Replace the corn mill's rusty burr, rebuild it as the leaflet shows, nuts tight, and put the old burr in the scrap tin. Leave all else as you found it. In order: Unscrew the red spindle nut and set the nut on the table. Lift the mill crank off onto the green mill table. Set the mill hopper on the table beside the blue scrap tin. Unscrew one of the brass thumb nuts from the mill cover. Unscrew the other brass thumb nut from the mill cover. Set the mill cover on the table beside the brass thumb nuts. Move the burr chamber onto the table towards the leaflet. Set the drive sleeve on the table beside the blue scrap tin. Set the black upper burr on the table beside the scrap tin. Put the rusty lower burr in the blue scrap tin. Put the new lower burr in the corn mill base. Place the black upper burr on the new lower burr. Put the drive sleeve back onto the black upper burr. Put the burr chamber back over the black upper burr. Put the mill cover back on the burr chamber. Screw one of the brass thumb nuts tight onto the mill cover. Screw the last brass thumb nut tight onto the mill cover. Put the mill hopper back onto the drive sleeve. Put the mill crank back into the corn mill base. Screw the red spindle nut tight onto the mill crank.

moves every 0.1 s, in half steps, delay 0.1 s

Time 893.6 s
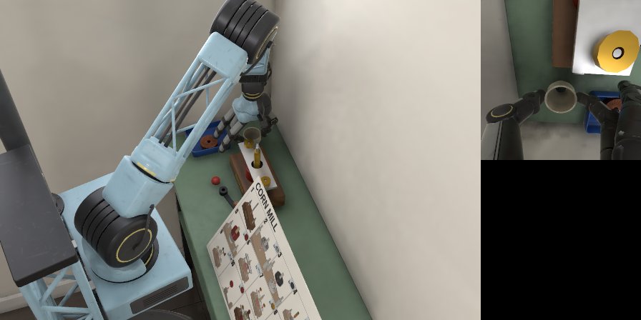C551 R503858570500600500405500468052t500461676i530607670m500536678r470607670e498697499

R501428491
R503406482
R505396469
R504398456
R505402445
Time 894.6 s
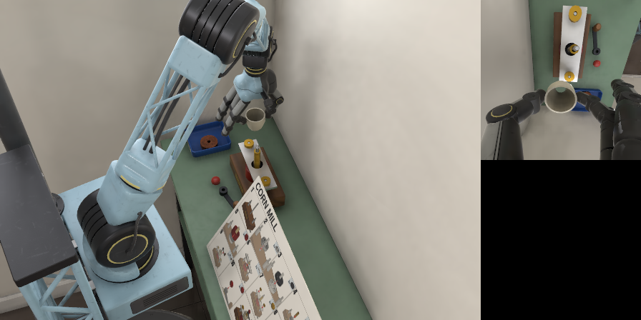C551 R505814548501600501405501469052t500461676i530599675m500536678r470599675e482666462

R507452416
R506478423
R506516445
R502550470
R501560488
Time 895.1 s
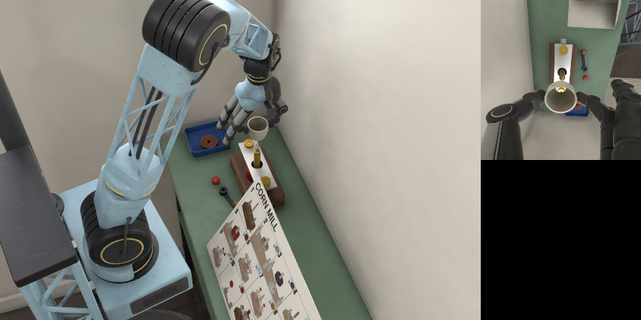C551 R507807531500600501405500469052t500461676i530599675m500536678r470599675e475660452

R500548497
R498526499
hold
hold
hold
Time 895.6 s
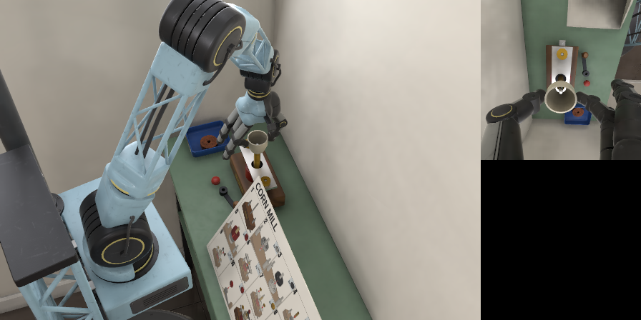C551 R507817530500600500405500469052t500461676i530599675m500536678r470599675e481663455

R498516499
R500536500502500501500
R500554500
R500560500
R500552500
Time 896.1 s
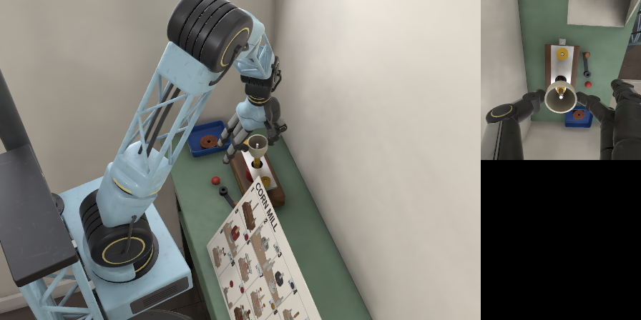C551 R507824529499600500405499469052t500461676i530599675m500536678r470599675e484666458

R501538498
R498518499
hold
hold
hold
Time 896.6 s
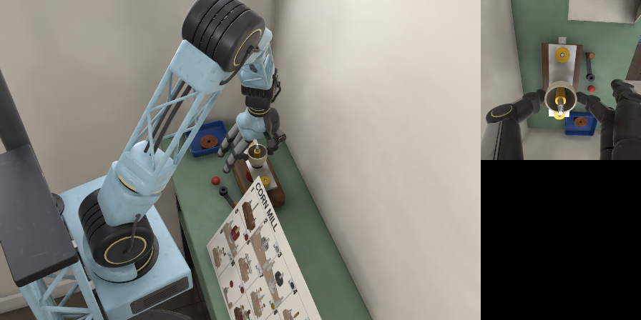C551 R506832530499600501405499469052t500461676i530599675m500536678r470599675e489670463

R501500498
hold
R502502501502500501500
R502506501
R501508498
R498510499
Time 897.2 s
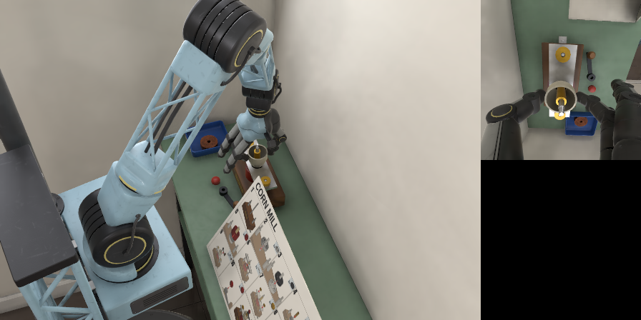C551 R507833530499600501405499469052t500461676i530599675m500536678r470599675e490670463

R500508500
R500510500
R500508500
hold
hold
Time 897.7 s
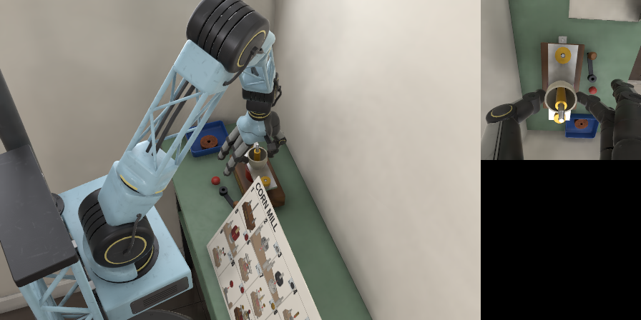C551 R507835529499600501405499469052t500461676i530599675m500536678r470599675e491671464

R500500500
hold
Rt500511498i500499500m500482496
Rt500504499m500494499
Rt500499500i500501500m500501500
Ri500501500
Rt500499500
Rt500499500m500501500
Rt500497500m500502500
Rt500493500i500508495m500507500r500508495
Rt500493500i500514492r500514491
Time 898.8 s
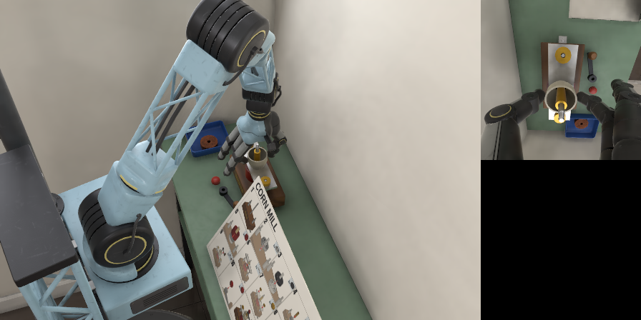C551 R507835530499600501405499469058t500459676i530599675m500539678r470599675e491671464

Rt500495500i500515491r500515490
Ri500513490r500515489
Ri500511491r500512490
R500498500i500510491r500509493
R498480499500506500500r500505496
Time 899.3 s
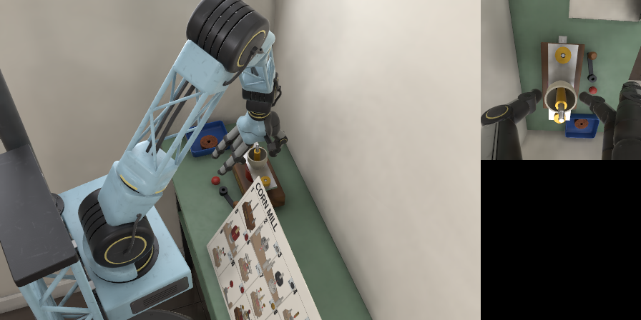C551 R507835530499600501405499469070t500452676i530617663m500545678r470620660e491671464

R498462496500512500500i500505496
R492450487500524500500i500503497r500501499
R489454477500534500500t500502500i500504496m500498500
R482470467500538500500t500505500m500495500
R477488461498538499500t500509500m500491500
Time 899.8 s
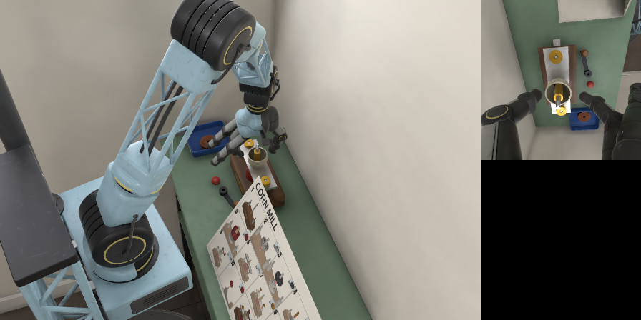C551 R505826526500600502401500488068t500453676i530623658m500545678r470624657e481664458

R477504461497538500500t500511500m500489500
R477514464499538502500t500512500m500489500
R480520466499538502500t500502500i500499501m500496500r500499501
R480524466500538500500t500507499i500495504m500489498r500495504
R480526470500538500500t500502500i500501500m500498500r500501500
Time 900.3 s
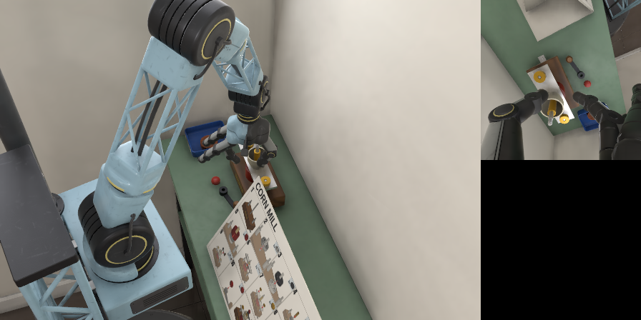C551 R499828517500600501403500522045t500464676i530624657m500532678r470624657e475662458

R483528473500538500500i500501499m500498500r500501499
R484530474499538502500t500507499i500498502m500491498r500498502
R486534475499538502500t500500501i500501499m500500501r500501499
R486538478500538500500t500501501m500503501
R487540481498538499500
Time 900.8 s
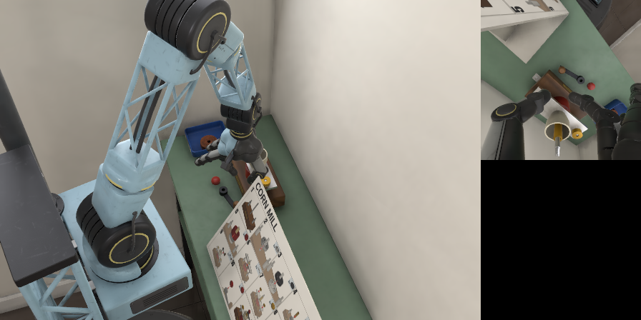C551 R495836510500600501416499554033t500469676i530623658m500525677r470623659e474663464

R487544483497538500500
R491548486500538500500
R494550488500536500500
R494548491500530500500
R498542496500520500500
